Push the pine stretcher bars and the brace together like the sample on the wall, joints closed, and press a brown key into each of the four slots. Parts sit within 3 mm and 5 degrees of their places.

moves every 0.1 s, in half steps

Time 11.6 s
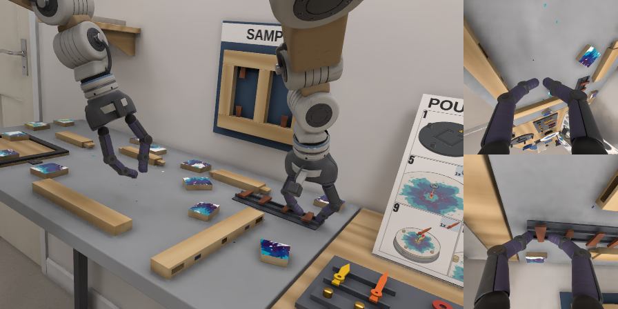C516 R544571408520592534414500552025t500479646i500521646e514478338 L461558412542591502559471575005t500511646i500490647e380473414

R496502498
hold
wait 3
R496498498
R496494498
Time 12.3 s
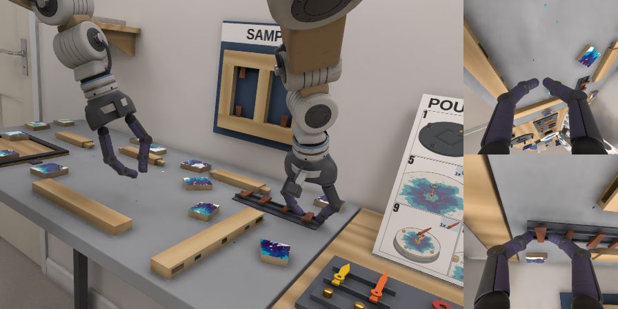C516 R544571408521592534414500552025t500479646i500521646e514479338 L461558412542591502559471575005t500511646i500490647e380473414

Rt500500499
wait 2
Rt500500501
Rt500500501
hold
Rt500505500i500495500
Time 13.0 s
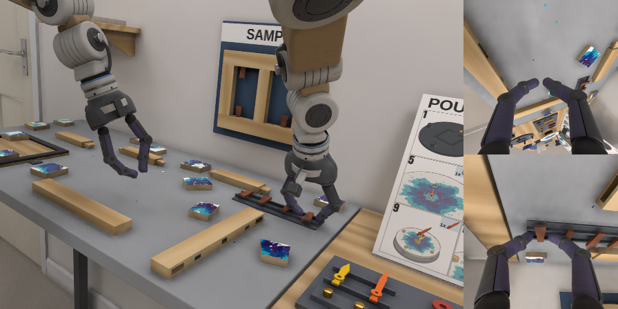C516 R544571408520592534414500552025t500479646i500521646e514478338 L461558412542591502559471575005t500511646i500490647e380473414

Rt500506500
Rt500506500
Rt500505500i500495500
Rt500505500i500495500
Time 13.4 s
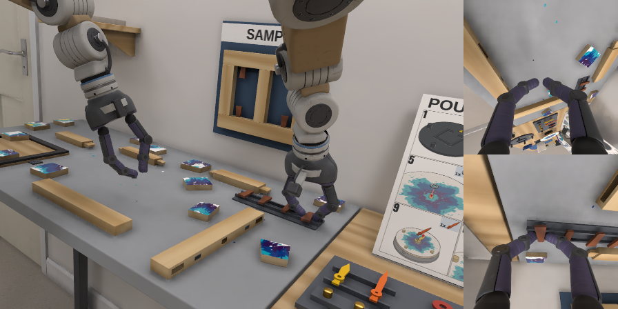C516 R544571408520592534414500552013t500486646i500515646e514478338 L461558412542591502559471575005t500511646i500490647e380473414

Rt500506500i500495500
Rt500505498i500493497
Rt500516491i500476487
Rt500526484i500462475
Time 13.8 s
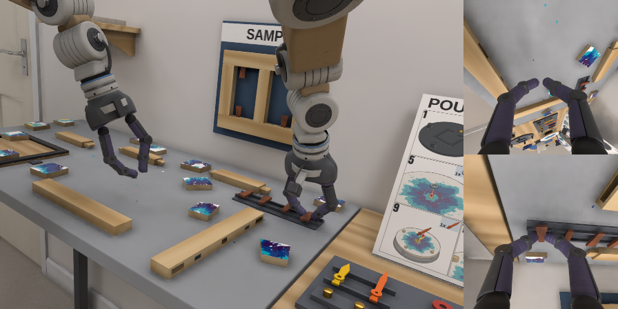C516 R544571408520592534414500552007t500489646i500513646e514478338 L461558412542591502559471575005t500511646i500490647e380473414

Rt500529481i500459471
Rt500528482i500459472
R496494496
R496480496t500527484
